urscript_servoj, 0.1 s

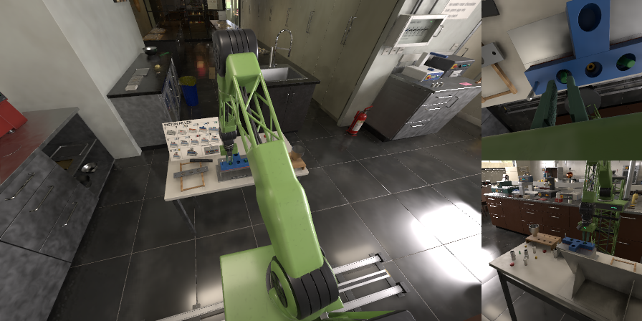R joints -8 50 114 0 16 7, 783 108 134, 0 0 -100, 3 -100 0, 18. Torso joints 816. Base. Camera 19 179 938, 68 -13 -72, -19 -98 0
servoj([-0.1477, 0.8709, 1.9882, 0.0028, 0.2827, 0.1161])
rq_move(210)
set_torso([0.816])
set_base([0.000, 0.000, 0.0000])

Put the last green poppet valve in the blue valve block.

servoj([-0.1433, 0.8628, 1.9864, 0.0034, 0.2925, 0.1111])
set_base([0.000, 0.000, 0.0004])
